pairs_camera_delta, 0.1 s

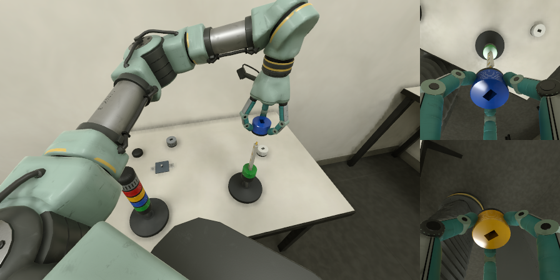R 566 250 175, 0 70 71, 21 70 -68, 43, tips 0 -28 146, 26 15 146, -27 16 146. L 140 -42 486, 0 70 71, 31 -68 66, 43, tips 0 29 146, 26 -15 146, -26 -15 146. Base. Head 28 45. Camera 1396, 0 -70 -71

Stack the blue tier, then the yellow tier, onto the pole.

R: position x=+0 y=+0 z=+0 grip=-15 thumb thumb_x=-1 thumb_y=+18 thumb_z=-7 index index_x=-19 index_y=-10 index_z=-8 middle middle_x=+23 middle_y=-14 middle_z=-11 | L: position x=+0 y=+16 z=+18 grip=-15 thumb thumb_x=+0 thumb_y=-17 thumb_z=-7 index index_x=-23 index_y=+12 index_z=-11 middle middle_x=+23 middle_y=+12 middle_z=-10 | base forward=+0 left=+0 turn_left=+0.0
